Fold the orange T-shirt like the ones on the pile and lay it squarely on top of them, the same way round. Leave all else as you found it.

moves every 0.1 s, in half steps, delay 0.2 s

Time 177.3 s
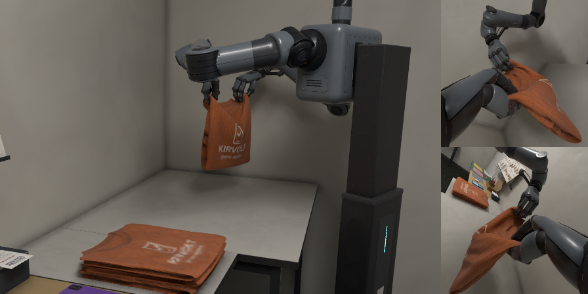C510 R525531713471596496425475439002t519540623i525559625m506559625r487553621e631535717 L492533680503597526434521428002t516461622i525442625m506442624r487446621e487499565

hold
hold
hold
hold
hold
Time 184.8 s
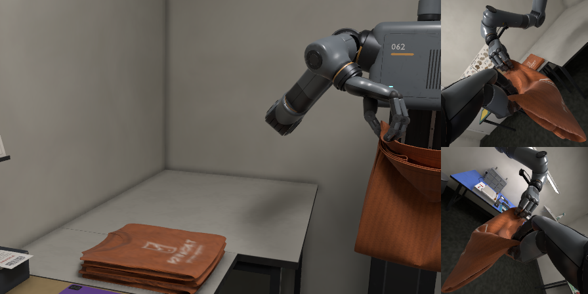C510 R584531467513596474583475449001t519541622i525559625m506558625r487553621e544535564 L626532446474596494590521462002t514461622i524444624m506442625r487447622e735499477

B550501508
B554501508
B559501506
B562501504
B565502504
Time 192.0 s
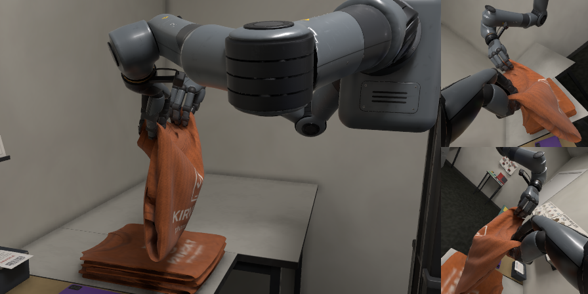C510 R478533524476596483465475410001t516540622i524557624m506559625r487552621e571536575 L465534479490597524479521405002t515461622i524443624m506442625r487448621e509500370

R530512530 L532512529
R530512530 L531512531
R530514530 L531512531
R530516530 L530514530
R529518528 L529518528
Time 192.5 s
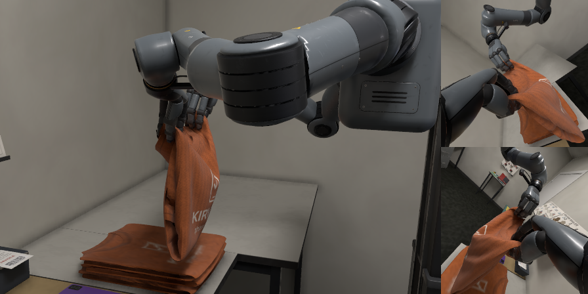C510 R487536532477596483465476409001t516540622i524557624m506559625r487552621e582537577 L474538488490596524480522405002t515461622i524443624m506442625r487448621e507504373

R528520527 L526520528
R528524527 L526524528500502500500
R528528527 L526528528
R528530527499502498500 L525530526
R528532527e537508486 L525532526501502502500
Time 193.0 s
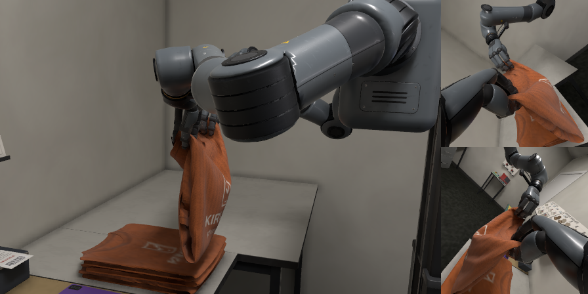C510 R494542540477596483465476409001t516540622i524557624m506559625r487552621e593538577 L481543495490597524479522405002t515461622i524443624m506442625r487448621e505510377

R525532523 L524530525
R515520513 L515518513
hold
hold
hold
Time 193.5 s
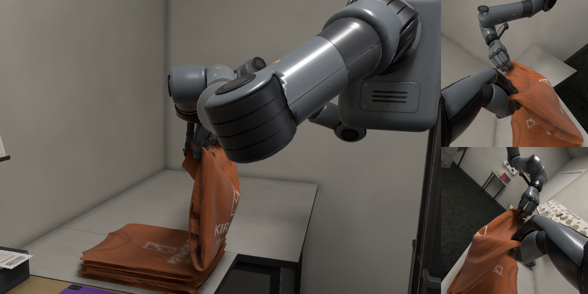C510 R500549546477596483464475410001t516540622i524557624m506559625r487552621e599539575 L487550501490596525478522405002t515461622i524443624m506442625r487448621e506515381

hold
hold
hold
hold
hold
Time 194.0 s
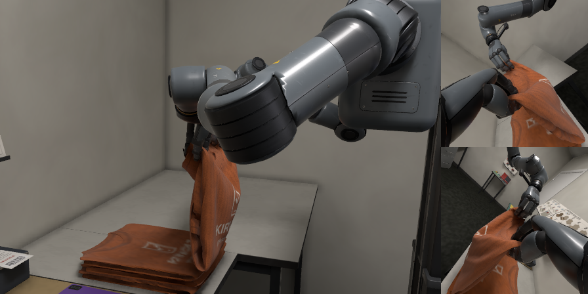C510 R500549546477596483464475410001t516540622i524557624m506559625r487552621e599539575 L486550501490596525478522405002t516461622i524443624m506442625r487448621e506515381

hold
hold
hold
hold
hold
hold
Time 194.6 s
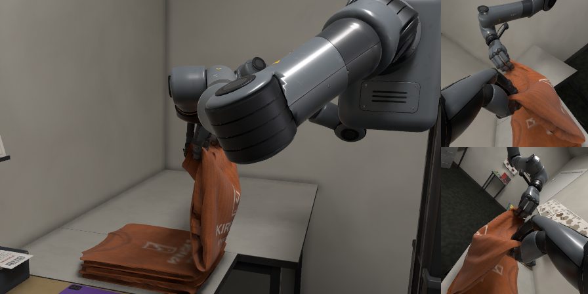C510 R500549546477596483464476410001t516540622i524557624m506559625r487552621e599539575 L486550501490596525478522405002t516461622i524443624m506442625r487448621e506515381

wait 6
R500500500 L500502500
R498508501 L496510501
R494518502 L491518502
R490522503501502502500 L487522503499500498500
R485522504 L485522504
R481520505500500500500 L481520505
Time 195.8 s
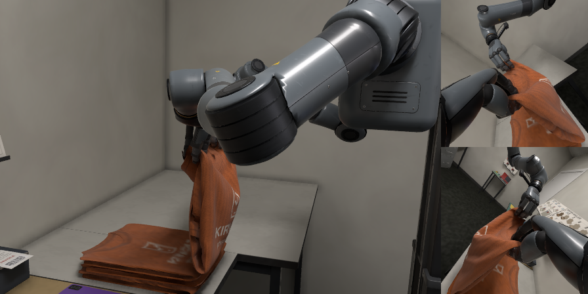C510 R499552546477596483464476410001t516540622i524557624m506559625r487552621e599540574 L485553501490596525478522405002t516461622i524443624m506442625r487448621e506516382

R479518506 L478518504501500502500
R475518507500500503500 L475518507
R470516510 L472516509503500500500
R469516511500498503500 L467516510504500502500
R467516510500498503500 L466518508
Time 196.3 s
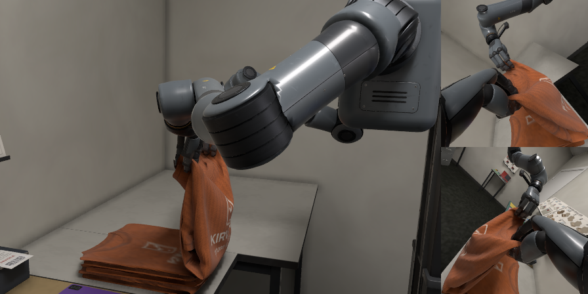C510 R492557548476595483464475410001t516540622i524557624m506559625r487552621e594540574 L479558503490596525478522405002t516461622i524443624m506442625r487448621e504518385

R466518511498500504500 L467518510502500503500
R467520510 L467518510
R467522510500500503500 L467520510504500502500
R466522511500498503500 L466522508
R466522511500498503500 L466524508
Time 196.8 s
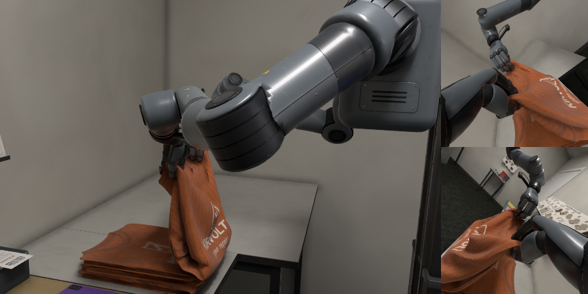C510 R483562550474595482466473410001t516540622i524557624m506559625r487552621e586541573 L470564506488595527477524406002t516461622i524443624m506442625r487448621e502519389

R466524511498500504500 L464526510502498503500
R464526512498500504500 L466526511504498502500
R466524511 L467524510504500502500
R479514506 L479514506
R493506500501500502500
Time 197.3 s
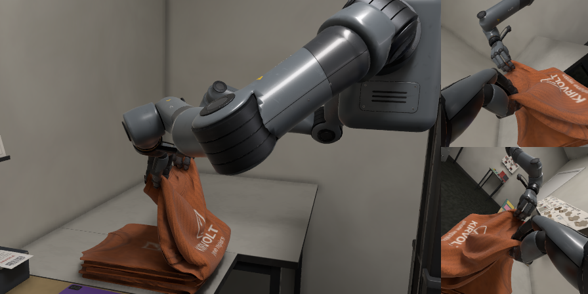C510 R473569554471594480467471410001t516541622i524557624m506559625r487552621e577540572 L460571508487595530478527406002t516461622i524443624m506442625r487448621e501522395

hold
R504498499
hold
hold
hold
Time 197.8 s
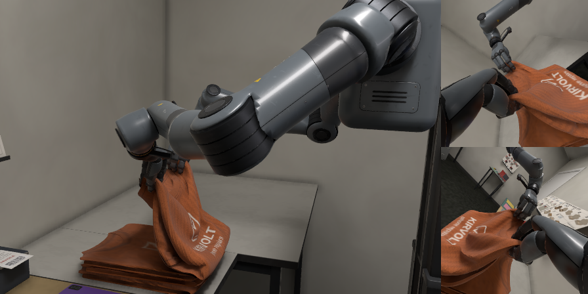C510 R471570554471594480468471410001t516541622i524557624m506559625r487552621e577540572 L458572509486594531477527406002t516461622i524443625m506442625r487448621e501522396

R500498503
hold
hold
hold
L500500500
